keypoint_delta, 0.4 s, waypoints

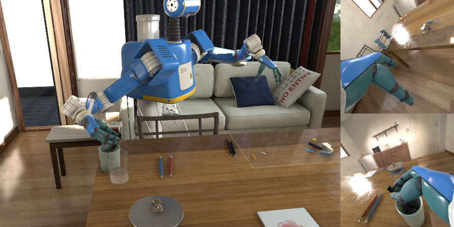R -201 485 989, 87 49 0, 0 0 -100, 7, tips 14 34 124, 20 56 125, 4 57 125. L 524 429 1572, 0 100 0, -87 0 49, 96, tips 15 12 123, 21 -106 124, 4 -106 125. Base. Camera 611, 0 37 93, 100 0 0

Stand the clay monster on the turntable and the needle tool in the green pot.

R500504500500501493500501508t501512497i500493497m500496498 L500500500 B500500500
